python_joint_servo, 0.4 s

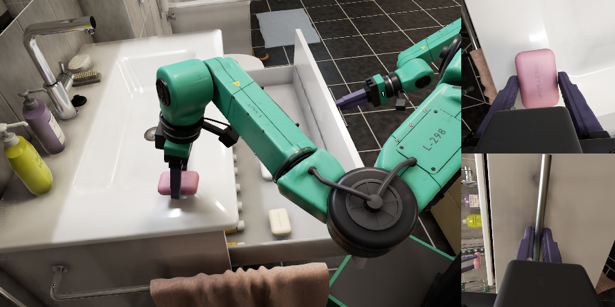R joints 7 65 -56 106 -139 -12 -86, 391 -76 155, 66 67 -35, -25 -25 -94, 10. L joints 3 70 5 108 64 -93 50, 443 462 293, 22 10 -97, 57 -82 4, 52. Torso joints 730. Camera 48 687 785, 52 -49 -70, -74 -66 -9
right.servo_j([0.124, 1.131, -0.981, 1.850, -2.421, -0.212, -1.506])
right.gripper.move(0.010)
left.servo_j([0.055, 1.217, 0.083, 1.888, 1.114, -1.619, 0.869])
left.gripper.move(0.052)
torso.move(0.730)

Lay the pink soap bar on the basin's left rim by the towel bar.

right.servo_j([0.123, 1.130, -0.979, 1.848, -2.420, -0.217, -1.506])
right.gripper.move(0.000)
left.servo_j([0.135, 1.196, -0.031, 1.754, 1.048, -1.558, 0.941])
left.gripper.move(0.043)
